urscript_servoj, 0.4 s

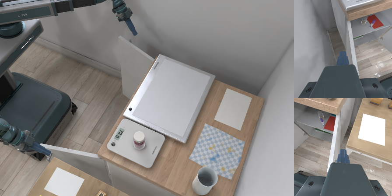R joints 23 27 14 27 -60 -45, 602 -299 756, 61 17 -78, 26 -96 0, 0. L joints 42 66 97 35 -69 -63, 620 504 759, 62 -17 -76, -26 -97 0, 0. Torso joints 452. Camera 1172 -545 1997, -21 48 -85, 90 44 3
servoj([0.3939, 0.027, 0.014, 0.4645, -1.0516, -0.7843]) # right
rq_move(255) # right
servoj([0.7255, 0.066, 0.097, 0.6160, -1.2059, -1.1046]) # left
rq_move(255) # left
set_torso([0.452])

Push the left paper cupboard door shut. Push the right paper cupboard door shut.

servoj([0.3887, 0.029, 0.015, 0.4480, -1.0612, -0.7723]) # right
servoj([0.7201, 0.067, 0.098, 0.5980, -1.2103, -1.0943]) # left
set_torso([0.408])
